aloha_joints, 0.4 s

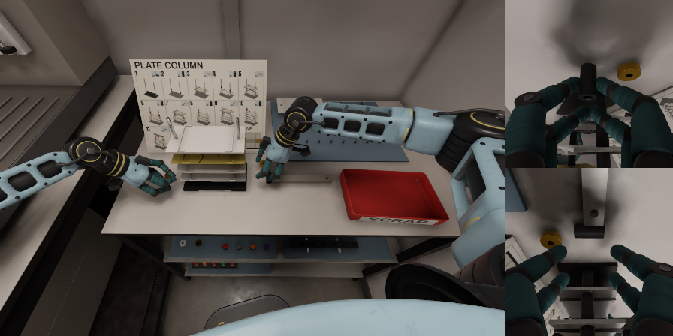R joints 78 51 -93 101 -91 61 62, 489 -146 57, 8 33 -94, -97 25 0, 46, tips 19 -31 131, 19 31 131, -19 31 131, -19 -31 131. L joints 77 51 -97 89 -67 50 32, 520 146 47, 8 -57 -82, 99 14 0, 12, tips 18 13 131, 19 -15 131, -19 -5 128, -19 7 128. Torso joints 763. Base. Camera 126 -18 575, 58 -14 -80, -24 -97 0
[1.339, 0.895, -1.692, 1.546, -1.175, 0.867, 0.551, 0.11, 0.018, 0.013, 0.131, 0.019, -0.015, 0.131, -0.019, -0.005, 0.128, -0.019, 0.007, 0.128, 1.360, 0.895, -1.631, 1.761, -1.580, 1.064, 1.078, 0.41, 0.019, -0.031, 0.131, 0.019, 0.031, 0.131, -0.019, 0.031, 0.131, -0.019, -0.031, 0.131, 0.763, 0.000, 0.000, 0.000]

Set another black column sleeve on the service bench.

[1.318, 0.886, -1.694, 1.530, -1.176, 0.851, 0.533, 0.00, 0.018, 0.004, 0.127, 0.019, 0.000, 0.125, -0.019, 0.001, 0.125, -0.019, 0.002, 0.125, 1.295, 0.873, -1.659, 1.721, -1.638, 0.988, 1.081, 0.41, 0.019, -0.031, 0.131, 0.019, 0.031, 0.131, -0.019, 0.032, 0.130, -0.019, -0.032, 0.131, 0.763, 0.000, 0.000, 0.000]
